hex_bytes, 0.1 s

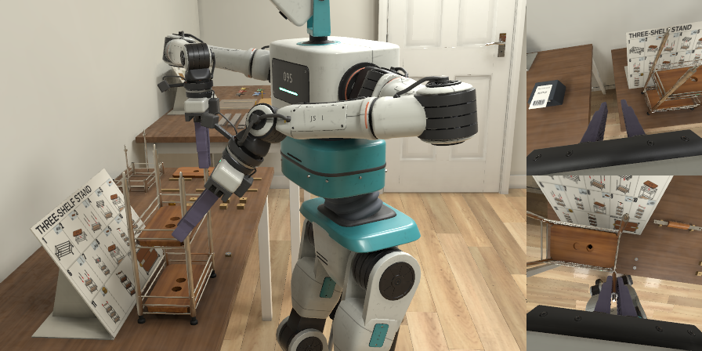R -162 412 1396, 0 100 0, 11 0 99, 11. L -166 425 1008, -64 77 6, 10 0 100, 32. Base. Camera 729, -1 31 95, 100 4 0

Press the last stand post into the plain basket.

803803823800800800FFF800800800800800800BF3800800800
